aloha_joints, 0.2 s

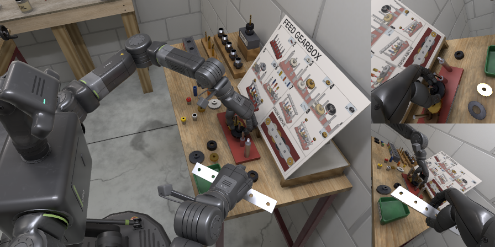R joints 106 59 -82 118 -96 43 -162, 508 -107 138, 25 28 -93, 62 69 37, 26, tips 15 25 124, 24 66 125, 6 67 125, -10 43 56, -22 42 51. L joints 108 42 -91 92 85 -59 19, 597 133 64, 0 0 -100, -82 57 0, 30, tips 15 -24 125, 24 -69 125, 6 -69 125, -10 -40 66, -21 -39 60. Torso joints 185. Base. Camera 404 -448 782, 2 67 -74, 98 -14 -10
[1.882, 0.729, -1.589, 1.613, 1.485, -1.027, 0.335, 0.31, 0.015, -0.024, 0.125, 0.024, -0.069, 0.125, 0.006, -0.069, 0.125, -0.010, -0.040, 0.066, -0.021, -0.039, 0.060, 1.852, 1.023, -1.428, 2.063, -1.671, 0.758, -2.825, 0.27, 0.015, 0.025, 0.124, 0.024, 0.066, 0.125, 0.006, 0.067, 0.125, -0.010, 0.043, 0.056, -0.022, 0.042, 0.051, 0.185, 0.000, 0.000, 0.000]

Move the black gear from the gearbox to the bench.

[1.882, 0.729, -1.589, 1.616, 1.484, -1.029, 0.339, 0.31, 0.015, -0.025, 0.125, 0.024, -0.070, 0.125, 0.006, -0.070, 0.125, -0.010, -0.040, 0.065, -0.021, -0.039, 0.060, 1.853, 1.023, -1.427, 2.062, -1.670, 0.759, -2.825, 0.12, 0.018, 0.050, 0.116, 0.023, 0.054, 0.123, 0.005, 0.056, 0.121, -0.010, 0.043, 0.056, -0.021, 0.042, 0.051, 0.185, 0.000, 0.000, 0.000]
